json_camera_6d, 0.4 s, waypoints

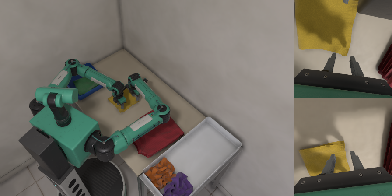R -88 -7 1872, 0 62 79, 64 61 -47, 44. L -199 56 1823, 0 61 79, 64 61 -47, 40. Base. Camera 1543, 0 -61 -79
{"right": {"position": [-0.088, -0.007, 1.872], "rotation": [0.768, -0.504, 0.395, 0.640, 0.605, -0.472], "gripper": 0.044}, "left": {"position": [-0.199, 0.056, 1.823], "rotation": [0.769, -0.505, 0.392, 0.639, 0.608, -0.472], "gripper": 0.040}, "base": [0.000, 0.000, 0.000]}

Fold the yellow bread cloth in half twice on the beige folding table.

{"right": {"position": [-0.094, 0.012, 1.910], "rotation": [0.768, -0.504, 0.396, 0.640, 0.636, -0.431], "gripper": 0.049}, "left": {"position": [-0.197, 0.081, 1.857], "rotation": [0.770, -0.503, 0.392, 0.636, 0.644, -0.425], "gripper": 0.049}, "base": [0.000, 0.000, 0.000]}
